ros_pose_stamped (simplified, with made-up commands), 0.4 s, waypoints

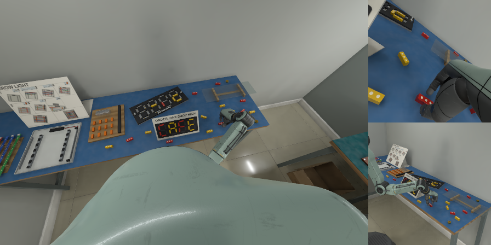R 468 -409 31, 1 0 -100, 99 -11 1, 13, tips 19 33 149, 21 79 150, 8 53 89, -13 49 80. Base. Camera 96 -18 799, 50 -14 -86, -26 -96 0
pose: {position: {x: 0.4685, y: -0.4089, z: 0.0306}, orientation: {x: 0.744, y: 0.668, z: 0.004, w: 0.003}}
gripper: {position: 0.0133}
thumb: {thumb_x: 0.0194, thumb_y: 0.0334, thumb_z: 0.1491}
index: {index_x: 0.0209, index_y: 0.0790, index_z: 0.1504}
middle: {middle_x: 0.0081, middle_y: 0.0525, middle_z: 0.0895}
ring: {ring_x: -0.0133, ring_y: 0.0486, ring_z: 0.0796}
base: {forward: 0.0000, left: 0.0000, turn_left: 0.000}

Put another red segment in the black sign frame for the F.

pose: {position: {x: 0.4681, y: -0.4083, z: 0.0228}, orientation: {x: 0.745, y: 0.668, z: 0.003, w: 0.004}}
gripper: {position: 0.0134}
thumb: {thumb_x: 0.0195, thumb_y: 0.0334, thumb_z: 0.1492}
index: {index_x: 0.0208, index_y: 0.0792, index_z: 0.1504}
ring: {ring_x: -0.0133, ring_y: 0.0486, ring_z: 0.0798}
